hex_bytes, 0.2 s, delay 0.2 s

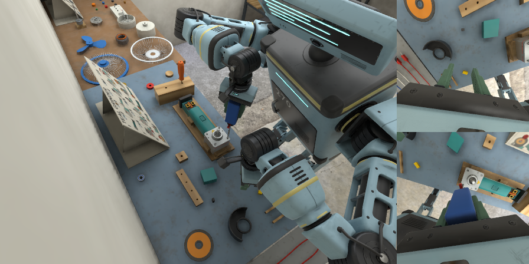R 142 618 547, 0 100 0, -89 0 45, 42. L 166 694 320, 0 100 0, 9 0 100, 42. Base. Camera 861, 2 81 59, 100 -3 0

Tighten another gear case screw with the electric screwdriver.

800800811800800800FE38008008008008008009E7800800800
